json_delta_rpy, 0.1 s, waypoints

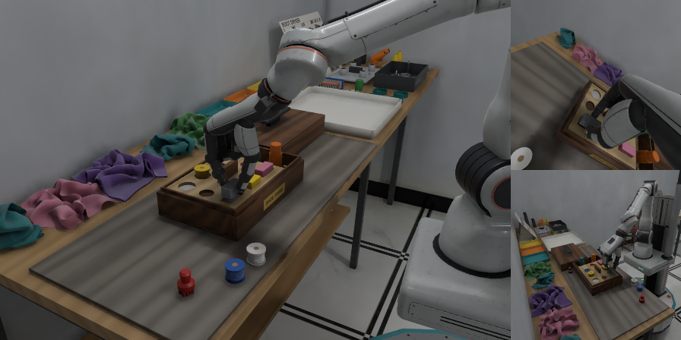R 539 187 113, 0 0 -100, 100 -7 0, 8, tips 22 46 177, 22 87 178, 10 64 89, -15 60 80, -31 60 72. Camera 150 904 536, 38 -81 -44, -90 -43 1

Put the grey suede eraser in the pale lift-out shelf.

{"arm": {"position": {"x": -0.3, "y": 0.1, "z": -1.7}, "rotation": {"roll": -0.1, "pitch": -0.4, "yaw": 0.2}, "grip": 0.00, "thumb": {"thumb_x": 0.6, "thumb_y": 7.0, "thumb_z": -1.6}, "index": {"index_x": 0.6, "index_y": -6.1, "index_z": -1.5}, "middle": {"middle_x": -0.1, "middle_y": 0.1, "middle_z": 0.0}, "ring": {"ring_x": -0.3, "ring_y": 0.4, "ring_z": -0.2}, "little": {"little_x": 0.9, "little_y": -0.7, "little_z": 0.7}}}
